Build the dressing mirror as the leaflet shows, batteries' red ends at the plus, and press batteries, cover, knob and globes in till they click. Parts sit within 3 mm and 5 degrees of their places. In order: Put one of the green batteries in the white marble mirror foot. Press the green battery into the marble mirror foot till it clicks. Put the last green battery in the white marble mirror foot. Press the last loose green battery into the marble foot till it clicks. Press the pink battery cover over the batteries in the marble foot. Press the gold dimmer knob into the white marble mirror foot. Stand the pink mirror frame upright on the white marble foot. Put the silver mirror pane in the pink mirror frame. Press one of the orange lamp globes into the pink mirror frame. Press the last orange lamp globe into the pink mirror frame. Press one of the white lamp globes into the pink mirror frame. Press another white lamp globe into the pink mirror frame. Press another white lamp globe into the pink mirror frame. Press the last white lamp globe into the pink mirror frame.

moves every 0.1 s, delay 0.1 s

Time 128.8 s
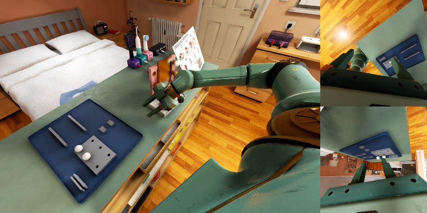C547 R482609342428565476548522415045e590554330 L377547241500600500489500599110e378522173 E464547

R448514466497482474500e412498529
R444512464498487482500
R442512463
R441513462
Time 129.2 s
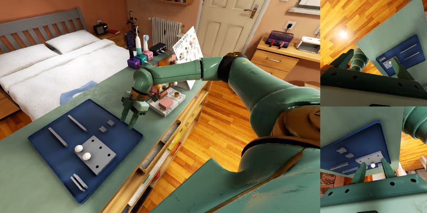C547 R460615328460582460569499428045e557554341 L377547241500600500489500599110e378521173 E464547

R441514463500500500500
R444515465
R450517468
R461518473
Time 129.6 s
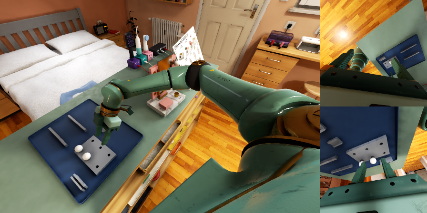C547 R436621313461583460570498429045e531560339 L377547241500600500489500599110e378522173 E464547

R476515482
R488511490
R495506496
R498504498
